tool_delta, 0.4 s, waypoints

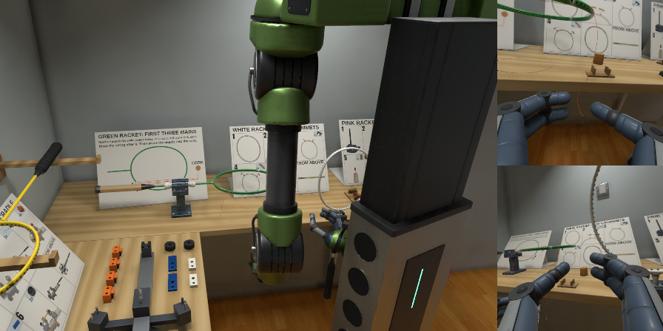R 266 697 1116, -44 -30 85, 89 0 46, 29, tips 0 -24 145, 12 22 146, -12 22 146. L 126 791 1128, -6 18 98, 100 0 7, 26, tips 0 22 129, 12 -21 130, -12 -21 131. Base. Camera 1561, 1 42 91, 100 -3 0

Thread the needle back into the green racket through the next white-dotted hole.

R500500500500500500499t500500500i500500500m500500500 L500499486502511500501t500500500i500500500m500500500 B500500500
